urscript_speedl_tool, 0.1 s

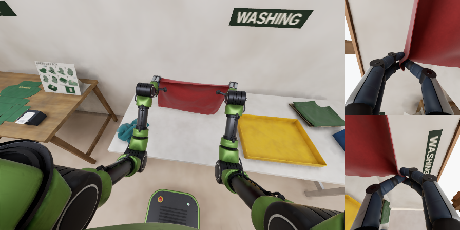R 374 479 608, 36 7 93, 2 -100 6, 0, tips 0 -2 140, 12 3 144, -12 4 144. L -93 477 673, 19 7 98, -1 100 -7, 0, tips 0 4 145, 12 -4 147, -12 -3 147. Base. Head 8 52. Camera 862, 0 79 61, 100 0 0

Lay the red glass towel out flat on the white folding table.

speedl(in_tool([-0.010, -0.095, 0.040, 0.11, 0.05, -0.04]), a=5) # right
rq_move(255) # right
set_thumb([0.000, 0.000, 0.000]) # right
set_index([0.000, 0.000, 0.000]) # right
set_middle([0.000, 0.000, 0.000]) # right
speedl(in_tool([0.022, 0.105, 0.031, -0.03, 0.01, -0.05]), a=5) # left
rq_move(255) # left
set_thumb([0.000, 0.000, 0.000]) # left
set_index([0.000, 0.000, 0.000]) # left
set_middle([0.000, 0.000, 0.000]) # left
set_base([0.000, 0.000, 0.00])
set_head([0.00, 0.00])
